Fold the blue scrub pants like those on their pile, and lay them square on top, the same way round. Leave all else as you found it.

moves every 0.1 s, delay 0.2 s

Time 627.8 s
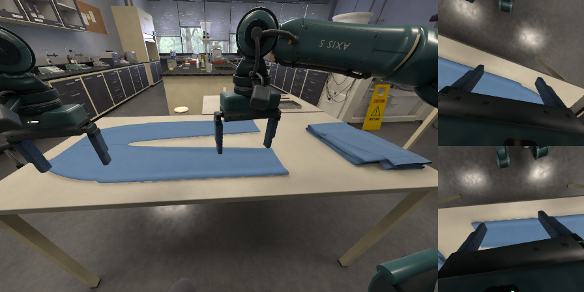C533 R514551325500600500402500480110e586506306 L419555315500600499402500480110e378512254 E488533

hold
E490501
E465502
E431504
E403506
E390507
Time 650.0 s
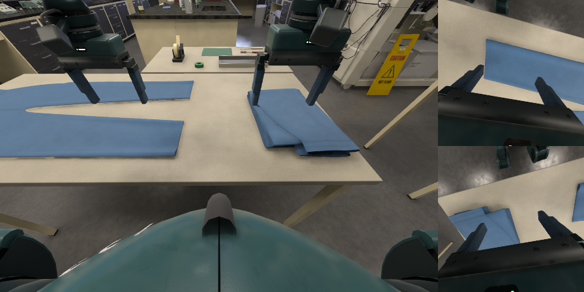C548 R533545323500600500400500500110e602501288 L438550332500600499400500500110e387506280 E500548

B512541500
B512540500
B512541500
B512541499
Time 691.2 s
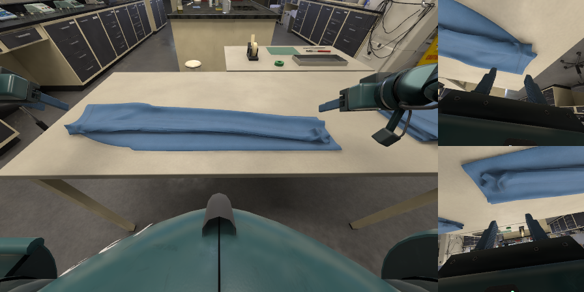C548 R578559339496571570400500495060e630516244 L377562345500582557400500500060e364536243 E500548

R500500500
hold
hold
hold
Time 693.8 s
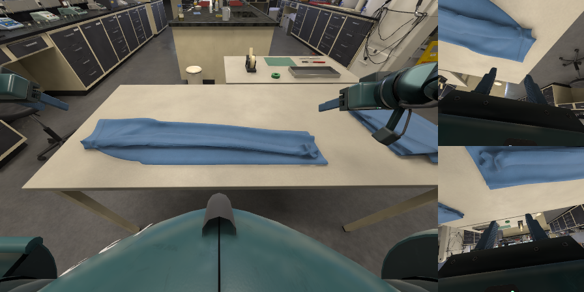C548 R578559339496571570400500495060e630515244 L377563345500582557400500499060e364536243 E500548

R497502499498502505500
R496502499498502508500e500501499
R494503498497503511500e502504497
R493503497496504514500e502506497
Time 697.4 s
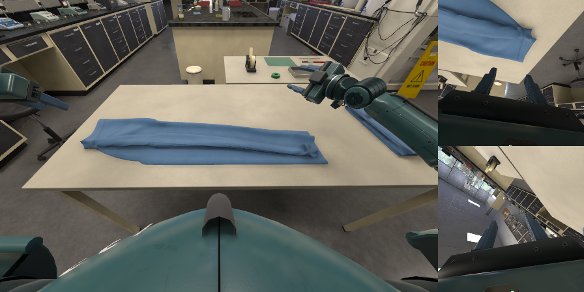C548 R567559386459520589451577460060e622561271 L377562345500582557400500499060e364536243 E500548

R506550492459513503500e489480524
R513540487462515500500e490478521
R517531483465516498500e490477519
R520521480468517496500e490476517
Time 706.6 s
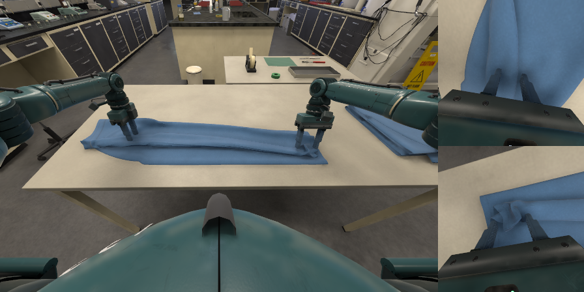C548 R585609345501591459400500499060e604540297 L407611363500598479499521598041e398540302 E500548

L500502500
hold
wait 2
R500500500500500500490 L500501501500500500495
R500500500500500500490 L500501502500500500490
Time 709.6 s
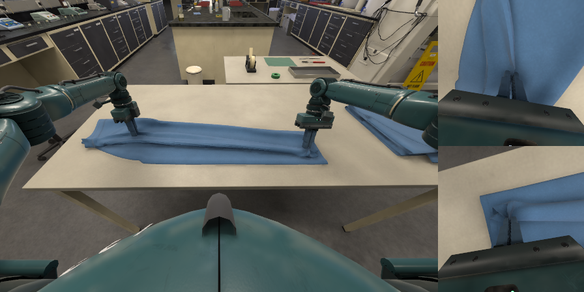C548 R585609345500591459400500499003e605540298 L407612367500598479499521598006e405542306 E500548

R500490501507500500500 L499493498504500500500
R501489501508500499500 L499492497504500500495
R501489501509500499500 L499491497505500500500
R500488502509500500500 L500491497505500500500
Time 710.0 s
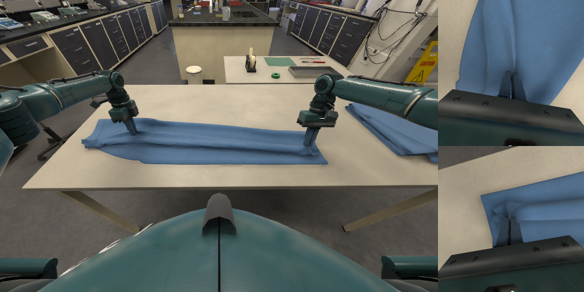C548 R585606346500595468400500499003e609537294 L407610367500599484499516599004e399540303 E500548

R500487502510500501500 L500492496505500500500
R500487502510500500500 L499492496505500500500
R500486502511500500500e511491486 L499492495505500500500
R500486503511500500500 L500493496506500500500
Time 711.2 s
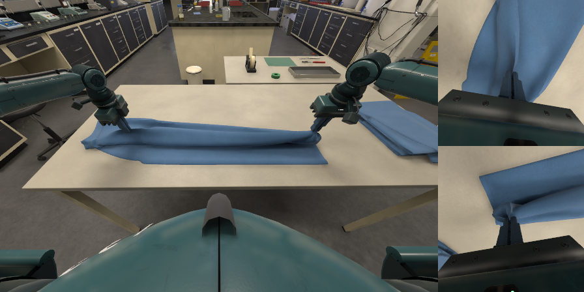C548 R585589350500599517400500499003e623531275 L407600361500600509499491600002e381533286 E500548

R500487509512500500500 L500495494506500500500
R500487509511500500500 L500496494506500500500
R500488510510500500500 L500497494505500500500
R500489510509501500500 L500497494505500500500
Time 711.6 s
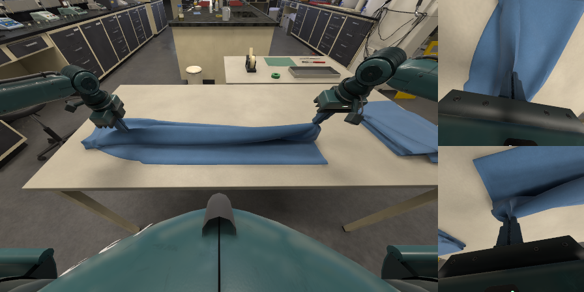C548 R585583354500594534400500499003e625531271 L407598358500598518500482598002e377533280 E500548

R500490509509501500500 L500497494505500500500
R500491508509500500500 L500498495504500500500
R500491508508500500500 L500498495504500500500
R500492507507500500500 L500499496504500500500
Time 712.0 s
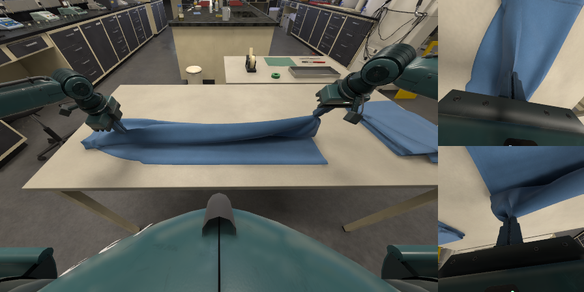C548 R584578358500588547400500499003e626531269 L407596355500597526499474597002e374533275 E500548

R500494506506500500500 L499499496503500500500
R500497503
R500499501
hold
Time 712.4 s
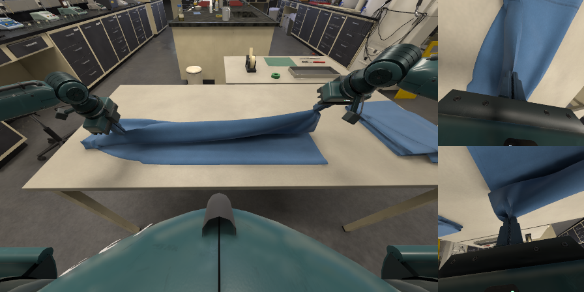C548 R584575361500583556400500499003e627532268 L407596354500595530499470595002e372534271 E500548

hold
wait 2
R501499506501500500500 L500500500502500500500
R501499512502500500500
R501500513502500499500 L500499499502499501500
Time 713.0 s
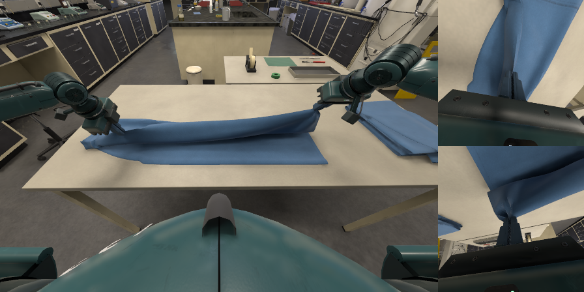C548 R584575361499582557400500499003e627532268 L407596353500595531500469595002e372534271 E500548

R500500512502500499500 L500499499503499501500
R500500510502500500500 L500499500503500500500
R501501509502500500500e498496503 L500500499502500500500
R501501507502500500500e498497503 L500500499502500500500
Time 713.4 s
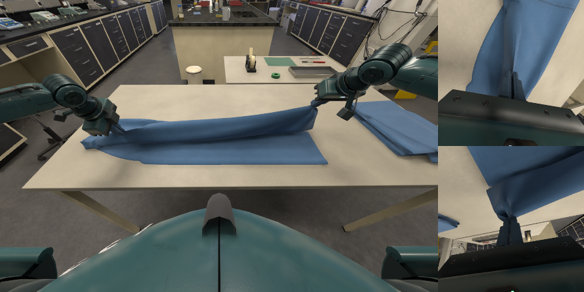C548 R584574367500581559400501499003e625532271 L407595353499594534499466594002e371534269 E500548

R500500504502501500500 L500499499502500500500
R500502502503501500500 L500499499503500500500
R500505501503500500500 L500500499503500500500
R501507500503500500500 L500500499503500500500
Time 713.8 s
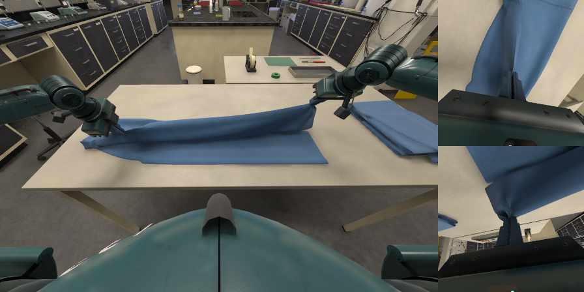C548 R584575370500579561400500499003e625531272 L407595353499593537499463593002e370534268 E500548

R501508500503500500500 L499500499503500501500
R500510499503500500500 L499500498503500500500
R500509499503500500500 L500500498503500500500
R501507499504500499500 L500500498504500500500
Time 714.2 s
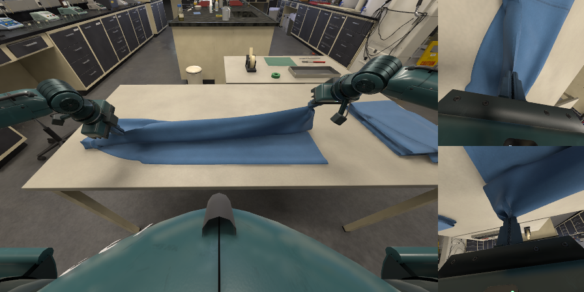C548 R584578370499576565400500499003e626532271 L407595352499591542499458591002e369535266 E500548

R501506498504500500500 L500500498504500500500
R501504496504500500500 L500501497504500500500
R500503494504500500500 L500501497504500501500
R501503492504500500500 L499501497504500500500
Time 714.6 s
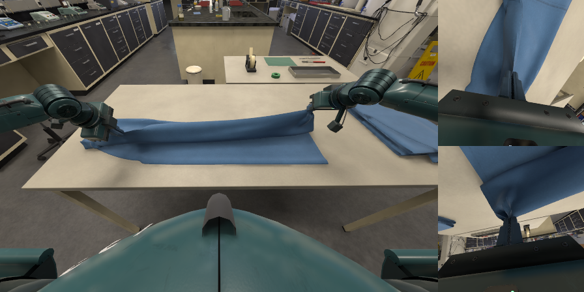C548 R585581369499572569400500499003e627534269 L407595351500588547499453588002e368535263 E500548

R500503490505500500500 L500501497504500500500
R501503489505500500500 L500501496504500500500
R501502488504500500500 L500501496504500500500
R500502487504500500500 L499502496504500500500
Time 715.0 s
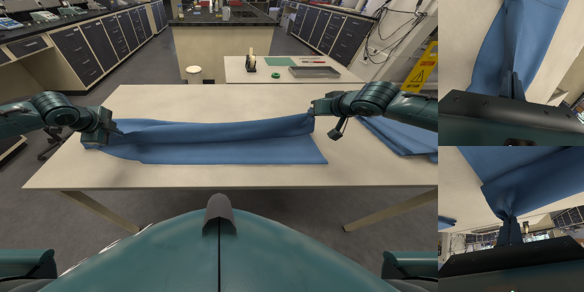C548 R585582365499567574400500499003e628536264 L407595350499585552499448585002e367536260 E500548

R500502487504501500500 L499502496504500500500
R501503487504501500500 L500502496505500501500
R501504487505500499500 L500502496505500501500
R501504488505500500500 L500502496504500500500
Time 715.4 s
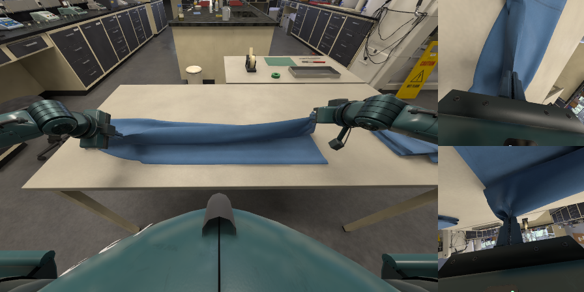C548 R585583360499562578400500499003e631538259 L407596348500582557499443582002e366537256 E500548

R500504489504500500500 L500502497504500500500
R501505489503500500500 L500502497504500500500
R501506489503500500500 L499502496503500500500
R501507490503500500500 L499502496503500500500
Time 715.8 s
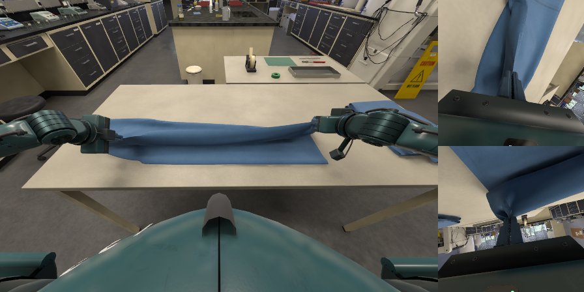C548 R585585355499557582400500499003e632539253 L407597347499579562500438579002e365538253 E500548

R500508490502500500500 L500503496503500500500
R500509489502500500500 L500503496503499500500
R501510489503500500500 L500503496503499500500
R501510490503500500500 L500503497503500500500
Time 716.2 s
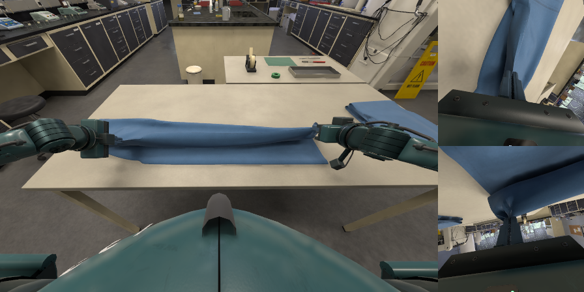C548 R585588351499554584400500499003e633540248 L407598345499576565500435576002e365539250 E500548

R500510490503500500500 L499504497503500500500
R500510491 L499504496503500500500
R501510491502500499500 L500503496504500500500
R501510492503500499500 L500503497504500501500
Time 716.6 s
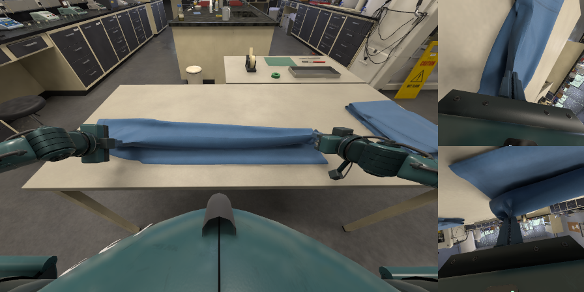C548 R585592346499550586400500499003e633540245 L407600343499573568499432573002e364539248 E500548

R501509492 L500504497503500500500
R500509493501500500500 L500505497503500500500
R500509493 L499505497503500500500
R500510493 L499505497503500500500
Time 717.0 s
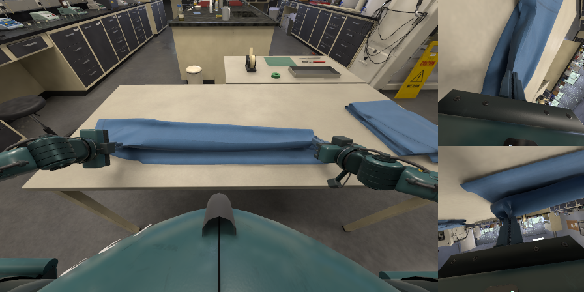C548 R585597342499547588400501499003e633541243 L407601342499569572499428569002e364540246 E500548

R500509494 L500504497504500500500
R500509494 L500505497504500500500
R500509494 L500506497504500500500
R501509495 L500506498503500500500
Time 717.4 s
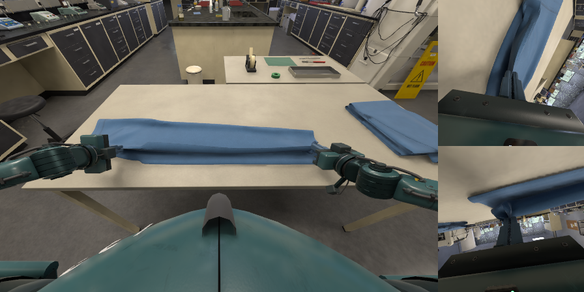C548 R585600339499547588400501499003e633541242 L407603341499566575499425566002e364540244 E500548

R501509496 L500505498503500500500
R500506497 L500503499
R500502499
hold
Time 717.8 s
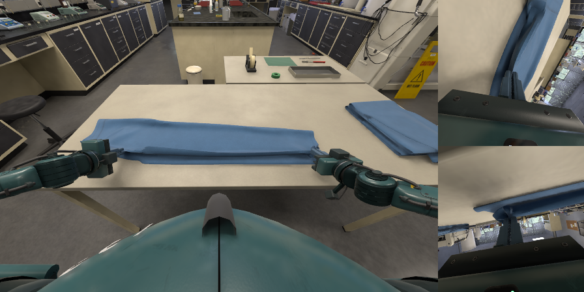C548 R585604337499547588400500499003e633542242 L407606339499561579499421561002e364541244 E500548

hold
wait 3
R500500500500501500510 L500500500500500500510
R499501499500501500515 L500501499500500500509
hold
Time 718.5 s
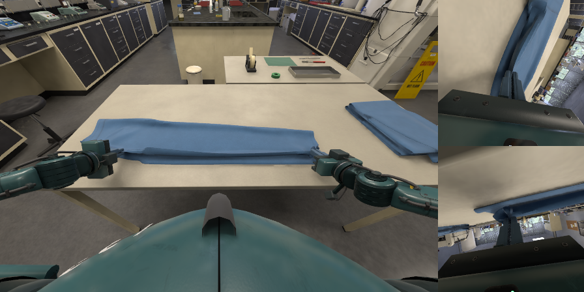C548 R585604337499547588400501499004e633542243 L407606339499562579500421562003e364541244 E500548

R499501498500500500509 L501501498500500500505
hold
R499500498500500500509 L501500497500500500510
R499500497 L501500497
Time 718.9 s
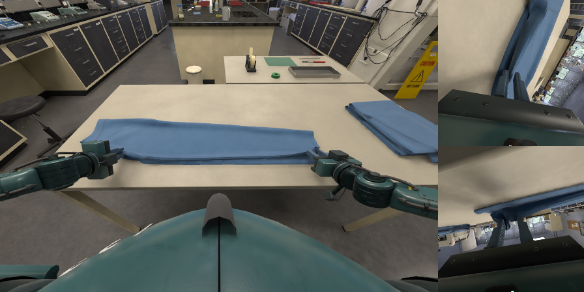C548 R585605336500547588400500499027e633542243 L407606339499561579500421561012e364541244 E500548

R500500496499500501504 L500500496
R500500495 L500500494499499500500
R500499494498500500504 L500500492498500500500
R500499491 L500500490497500500500
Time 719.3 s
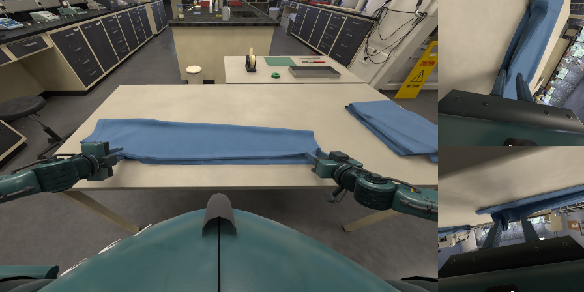C548 R585605335499548588400500500039e633542242 L408606337499562579499421562022e364541243 E500548

R500497490498500500504 L501499487497500500500
R500497490497500500500 L500498487497500500503
R500497492497500500503 L500498489497500500505
R500497495496500500500 L500498493496500500500
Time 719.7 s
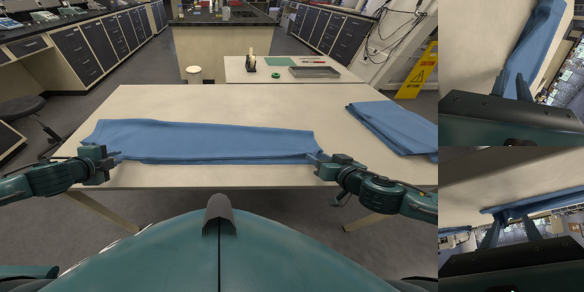C548 R585604331500550586400500500047e634541239 L408606332499565576499424565022e364540239 E500548

R501495497494500500500 L500497496495500500504
R500493499491500500500 L500495498493500500500
R500492499489500500504 L500493499491500500505
R501489499488500500500 L501490499490500500500
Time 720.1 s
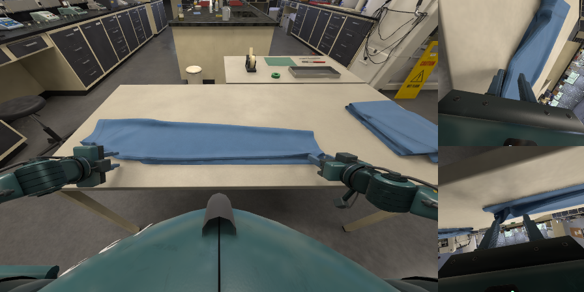C548 R585602329500557582400500500050e634539236 L408605329499570572499428570031e364540236 E500548

R502487499488500500500 L501487499490500500504
R502484500489500500500 L502484500491500500500
R502482501488500500504 L502482500491500500505
R502480501488500500500 L502480500490500500500
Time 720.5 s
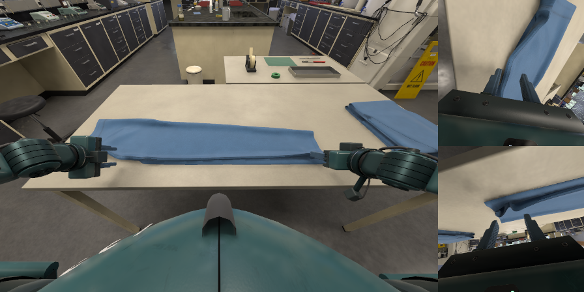C548 R585598329500569572400500500054e634538235 L408601329499578562499438578040e364539238 E500548

R502479502488500500500 L502478501490500500505
R502477504488500500500 L503476502490500500500
R502477504489500501500 L503477502491500500500
R501486502493500501500 L502485501495500500500
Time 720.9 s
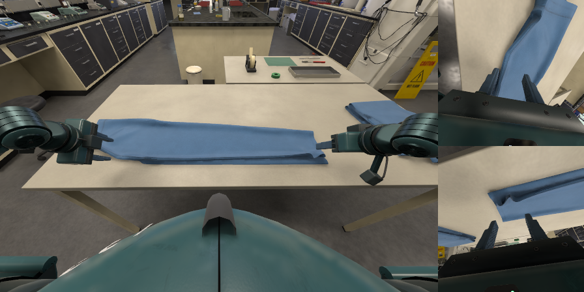C548 R587589329500581559400501500058e634538238 L409592329499587550499450587050e364538242 E500548

R500495501
L500500500
hold
B501500500
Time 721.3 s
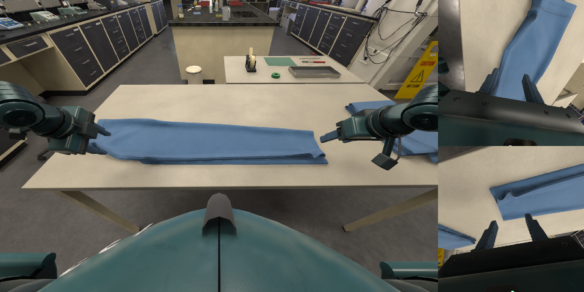C548 R587583330499587550400500499058e633538243 L410585330499590543499457590050e364537247 E500548

B502497500
B503493500
B505488501
B507482501
B509478501
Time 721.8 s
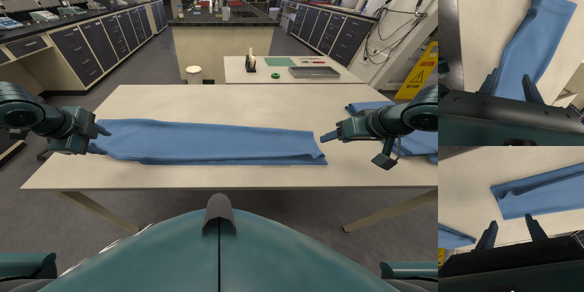C548 R587583330500587550400500500058e634538243 L410585330499590543499457590050e365537247 E500548

R501501500 B510474501
B512471501
B513468501
B514465501
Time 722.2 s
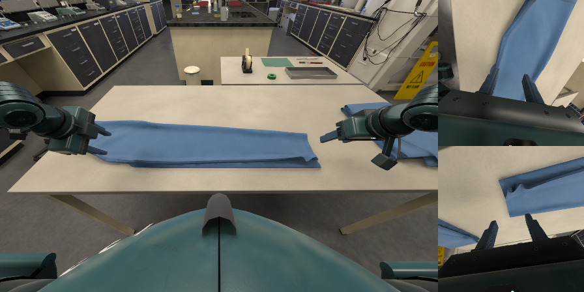C548 R587583330500587550400500500058e633538243 L410585330499590543499457590050e364537247 E500548

B514464501
B515464502
B515464502
B514465501
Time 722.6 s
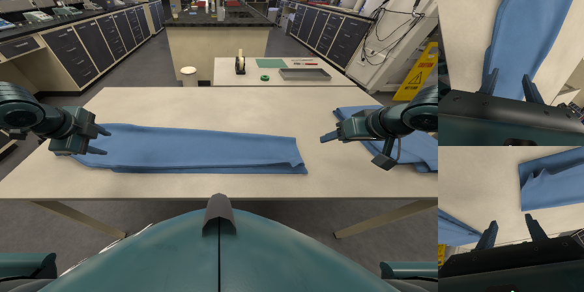C548 R587583330500587550400500500058e633538243 L410585330499590543499457590050e364537247 E500548

B513466501
B513468501
B512471501
B510476501
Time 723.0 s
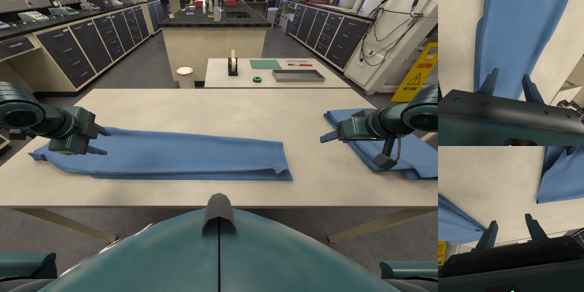C548 R587583330500587550400500500058e633538243 L410585330499590543499457590050e364537247 E500548

B508480501
B507484501
B505488501
B502494500
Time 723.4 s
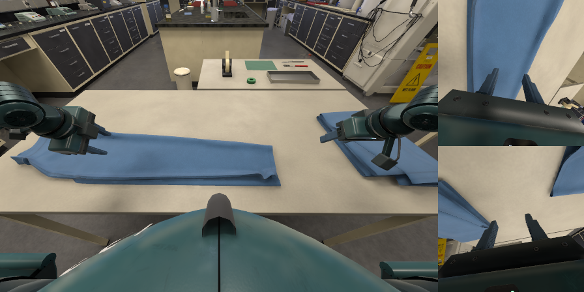C548 R587583330500587550400500500058e633538243 L410585330499590543499457590050e364537247 E500548

hold
hold
hold
hold
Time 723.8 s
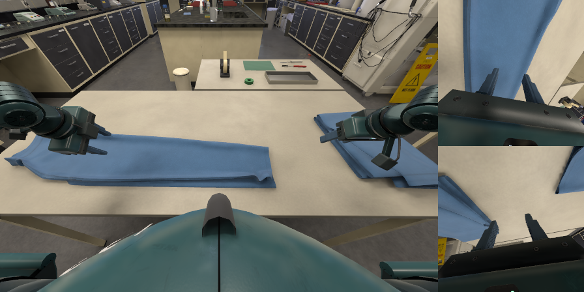C548 R587583330500587550400500500058e633538243 L410585330499590543499457590050e364537247 E500548

hold
hold
R499500501499497499500 L505500499499499499500
R498500502498494498500 L511500498499497498500
R497500503498492498500 L514500498499496498500
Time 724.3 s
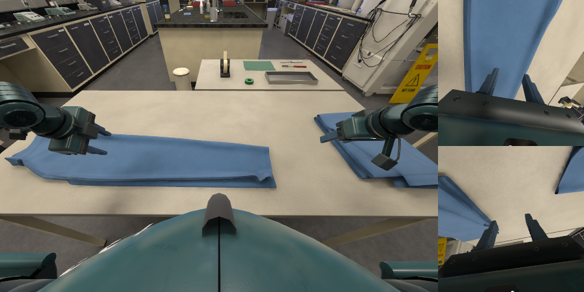C548 R587583330500587550400500500058e633538243 L410585330499590543499457590050e364537247 E500548

R497500503498491498500 L514500498498496497500
R497501502498491498500 L515500498498496497500
R497501502498491497500 L516501498498496497500
R497501503497490497500 L517501498498496497500
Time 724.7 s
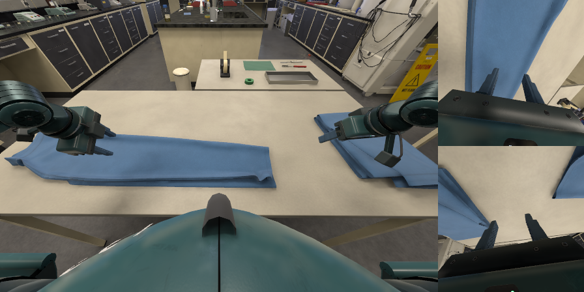C548 R586583331497588547401502488058e633538245 L415585329500591541493459591050e365537251 E500548

R497501504497489497497 L518500497498495497500
R496501503497489497500 L519500497498495496500
R496501503497489497500 L519501497498495496500
R495501503497488497500 L520501497498495496500
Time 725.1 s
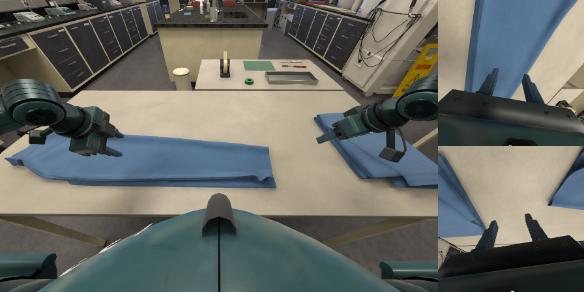C548 R585583333493590543404506473055e633538248 L422586328501592538485462592050e366537257 E500548

R496501503497487496500 L521500497498495496497
R495501503497487496500 L521500497497494496500
R495501503497487496497 L522501497497494496500
R495502503496487496500 L523501497497494496500
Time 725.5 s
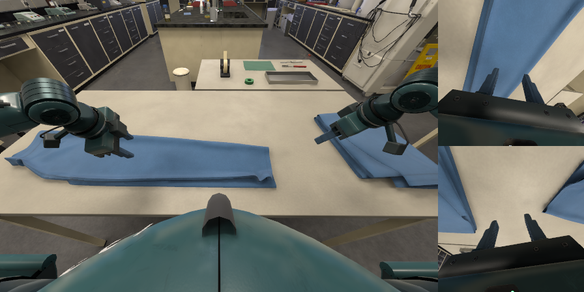C548 R583584334491592538410508458055e632538252 L430586327504593536477466591050e368537263 E500548

R495502503496486496500 L523501497497494495500e509496518
R494501503496486496500 L523501497497494495500
R495501503497486496500 L524501497498494495500
R494502503496485496500 L524501496497493495500
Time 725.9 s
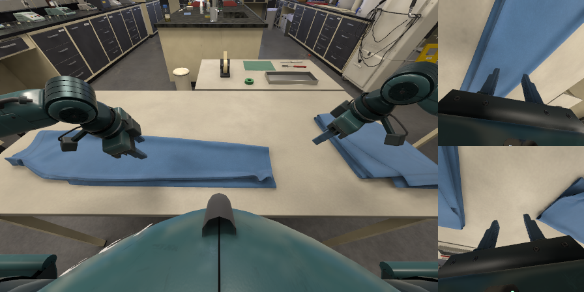C548 R581585335489595529422510438052e631539258 L441586325507595532465472590047e372536272 E500548

R494503503496485496497 L525501496497493495500
R494502503496485496500 L525501497497493495500
R494502503496484496500 L525501497497493495500
R494502503496484495500e494497516 L525501497497493495500
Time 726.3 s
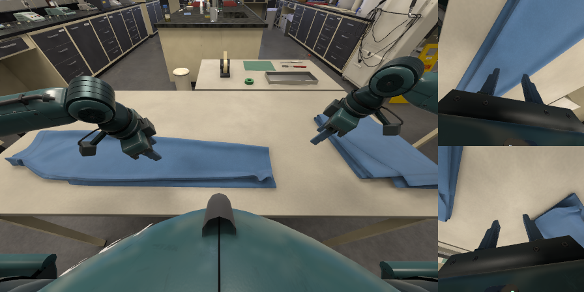C548 R578585336489597521439510421049e629539264 L452587323510595529454479586047e376536280 E500548

R494502503496484495500e494496516 L526501496497494495500
R493502503496484495500 L526501496497493495500
R493503502496484495497 L526501497497493495500
R494502502496484496500 L526501497497493495500e515500516
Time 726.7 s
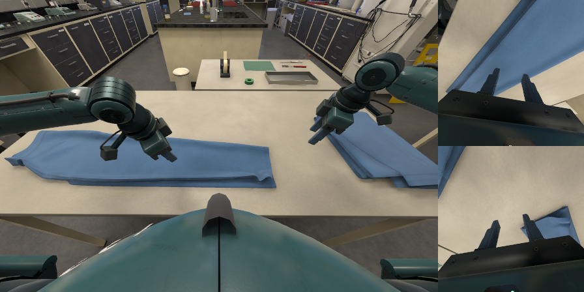C548 R576586338492599513461508408049e626538271 L463587322514596526444486582047e383536288 E500548

R494502502496484496500 L526501497497493494497e517500515
R494502503496484495500 L526501497497493494500e516501514
R493502503496484495500 L526501497497493495500
R492502503497483498500 L525501497498492497500
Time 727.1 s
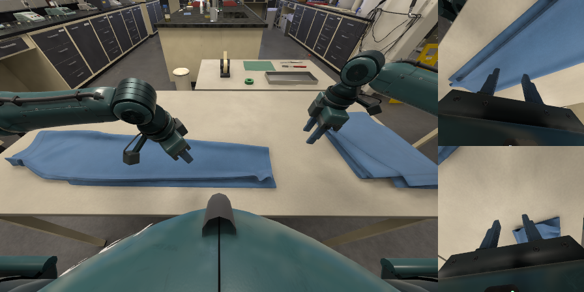C548 R573587339496600504485504401046e622538278 L474588321519595523435495576047e390537295 E500548

R492503503499483501500 L525502497499491500500
R492503503499483502500 L525502498500491501500
R491502503499483503500 L524502498500492501500
R490502503499483503500 L523502498500492501500
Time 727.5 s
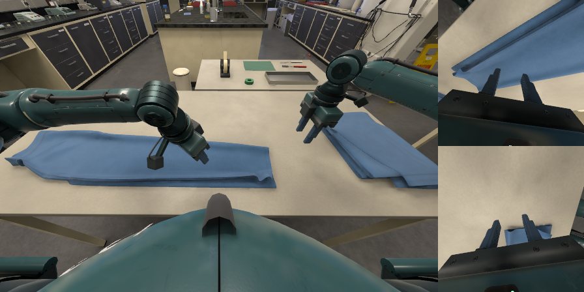C548 R570588340499600499510499401046e619538283 L485588319520595523426500567044e400538303 E500548

R490503502500483502500 L523502497501492501500
R490503502500484502500 L524503497501492501500
R491503503499484502500 L523503498500492501500e531496510
R490503503499484502500e495499506 L523503498500492500500
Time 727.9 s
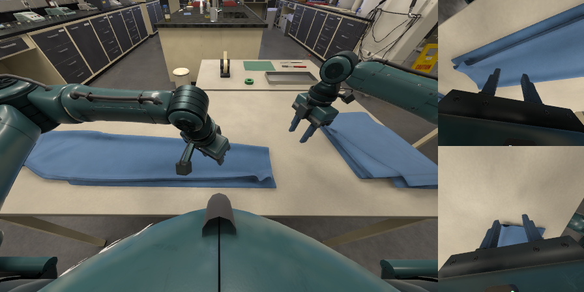C548 R565590341495600497536499407046e617539285 L496589318515596525418498557044e413537309 E500548

R490503502499484503500 L522503498500492500500
R490503502499484503500 L522503498500492501500
R490505502499484502500 L522504498500492501500
R490503502500484502500 L521503498500492500500
